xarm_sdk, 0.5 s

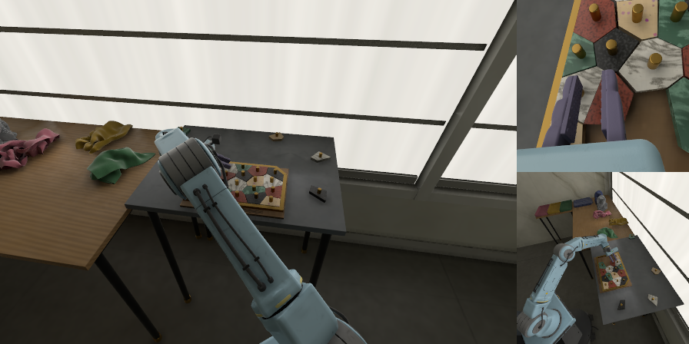R 673 -66 906, -25 -80 -54, -95 30 -1, 21. Base. Head -27 40. Camera 16 146 1446, 68 -35 -64, -45 -89 0
arm.set_servo_cartesian([672.8, -66.1, 905.9, -179.1, -57.4, -108.5])
arm.set_gripper_position(248)
base.move(0.0, 0.0, 0.0)
head.move(-26.9, 40.0)

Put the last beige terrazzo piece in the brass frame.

arm.set_servo_cartesian([686.2, -111.5, 912.0, -179.6, -34.8, -146.4])
